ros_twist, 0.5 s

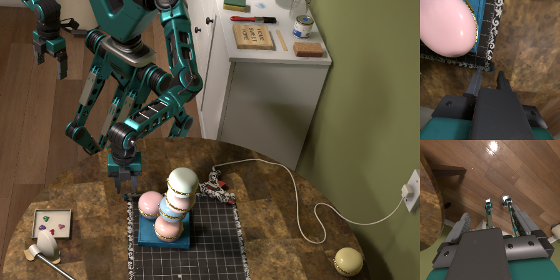R 407 50 188, 0 0 -100, 0 -100 0, 94. L 509 484 46, -5 6 -100, 70 -71 -8, 36. Camera 1373 1267 1368, -62 -38 -68, -62 78 13

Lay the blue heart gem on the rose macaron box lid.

right_twist: {linear: {x: 0.000, y: 0.000, z: 0.000}, angular: {x: 0.00, y: 0.00, z: 0.00}}
right_gripper: {position: 0.094}
left_twist: {linear: {x: -0.001, y: -0.001, z: -0.014}, angular: {x: 0.00, y: 0.00, z: 0.00}}
left_gripper: {position: 0.036}
